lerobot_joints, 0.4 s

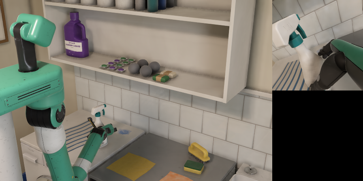R joints -20 6 99 12 -44 54, 685 305 98, 25 78 -58, 95 -31 0, 119, tips 21 -14 152, 30 130 154, 6 130 154. Camera -658 -972 1124, 74 55 -38, 59 -81 -1
{"j1.pos": -19.6, "j2.pos": 6.3, "j3.pos": 99.3, "j4.pos": 12.3, "j5.pos": -44.2, "j6.pos": 53.6, "grip.pos": 100, "thumb_x.pos": 21.3, "thumb_y.pos": -13.7, "thumb_z.pos": 151.9, "index_x.pos": 29.9, "index_y.pos": 129.6, "index_z.pos": 153.6, "middle_x.pos": 5.8, "middle_y.pos": 130.3, "middle_z.pos": 154.5}

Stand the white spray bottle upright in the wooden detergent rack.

{"j1.pos": -20.3, "j2.pos": 6.7, "j3.pos": 98.4, "j4.pos": 11.5, "j5.pos": -43.5, "j6.pos": 54.5, "grip.pos": 99, "thumb_x.pos": 21.3, "thumb_y.pos": -10.2, "thumb_z.pos": 152.9, "index_x.pos": 29.9, "index_y.pos": 126.1, "index_z.pos": 154.6, "middle_x.pos": 5.8, "middle_y.pos": 126.3, "middle_z.pos": 154.5}
